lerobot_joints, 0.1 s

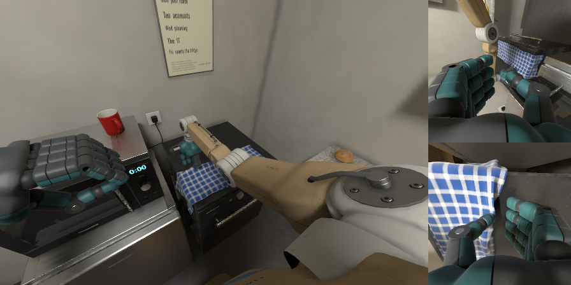R joints 49 12 47 14 -93 4, 667 -251 52, 3 0 -100, 100 2 3, 28, tips 0 -28 180, 43 26 183, 14 26 183, -14 26 183, -43 26 183. L joints 32 34 132 94 -91 -12, 391 50 425, 8 -85 -51, -10 51 -86, 26, tips 0 27 180, 43 -24 183, 14 -24 183, -14 -24 183, -43 -24 183. Torso joints 630. Head -31 39. Camera 95 -44 689, 66 -41 -63, -52 -85 0
{"right_j1.pos": 49.3, "right_j2.pos": 12.3, "right_j3.pos": 47.2, "right_j4.pos": 13.8, "right_j5.pos": -93.0, "right_j6.pos": 4.2, "right_grip.pos": 18, "right_thumb_x.pos": 0.0, "right_thumb_y.pos": -28.1, "right_thumb_z.pos": 180.3, "right_index_x.pos": 42.7, "right_index_y.pos": 26.0, "right_index_z.pos": 183.5, "right_middle_x.pos": 14.2, "right_middle_y.pos": 26.0, "right_middle_z.pos": 183.5, "right_ring_x.pos": -14.2, "right_ring_y.pos": 26.0, "right_ring_z.pos": 183.5, "right_little_x.pos": -42.7, "right_little_y.pos": 26.0, "right_little_z.pos": 183.5, "left_j1.pos": 32.0, "left_j2.pos": 33.5, "left_j3.pos": 132.3, "left_j4.pos": 93.6, "left_j5.pos": -91.0, "left_j6.pos": -11.7, "left_grip.pos": 17, "left_thumb_x.pos": 0.0, "left_thumb_y.pos": 27.5, "left_thumb_z.pos": 180.2, "left_index_x.pos": 42.7, "left_index_y.pos": -24.3, "left_index_z.pos": 183.3, "left_middle_x.pos": 14.2, "left_middle_y.pos": -24.3, "left_middle_z.pos": 183.3, "left_ring_x.pos": -14.2, "left_ring_y.pos": -24.3, "left_ring_z.pos": 183.3, "left_little_x.pos": -42.7, "left_little_y.pos": -24.3, "left_little_z.pos": 183.3, "t1.pos": 630.3, "pan.pos": -31.5, "tilt.pos": 39.0}

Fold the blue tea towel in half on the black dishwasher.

{"right_j1.pos": 46.3, "right_j2.pos": 13.3, "right_j3.pos": 57.3, "right_j4.pos": 14.4, "right_j5.pos": -97.6, "right_j6.pos": 6.7, "right_grip.pos": 32, "right_thumb_x.pos": 0.0, "right_thumb_y.pos": -39.1, "right_thumb_z.pos": 180.2, "right_index_x.pos": 42.7, "right_index_y.pos": 36.5, "right_index_z.pos": 183.4, "right_middle_x.pos": 14.2, "right_middle_y.pos": 36.5, "right_middle_z.pos": 183.4, "right_ring_x.pos": -14.2, "right_ring_y.pos": 36.5, "right_ring_z.pos": 183.4, "right_little_x.pos": -42.7, "right_little_y.pos": 36.5, "right_little_z.pos": 183.4, "left_j1.pos": 31.9, "left_j2.pos": 33.5, "left_j3.pos": 132.4, "left_j4.pos": 93.5, "left_j5.pos": -91.0, "left_j6.pos": -11.7, "left_grip.pos": 17, "left_thumb_x.pos": 0.0, "left_thumb_y.pos": 27.5, "left_thumb_z.pos": 180.3, "left_index_x.pos": 42.7, "left_index_y.pos": -24.3, "left_index_z.pos": 183.3, "left_middle_x.pos": 14.2, "left_middle_y.pos": -24.8, "left_middle_z.pos": 183.3, "left_ring_x.pos": -14.2, "left_ring_y.pos": -24.8, "left_ring_z.pos": 183.3, "left_little_x.pos": -42.7, "left_little_y.pos": -24.3, "left_little_z.pos": 183.3, "t1.pos": 630.3, "pan.pos": -31.4, "tilt.pos": 39.0}
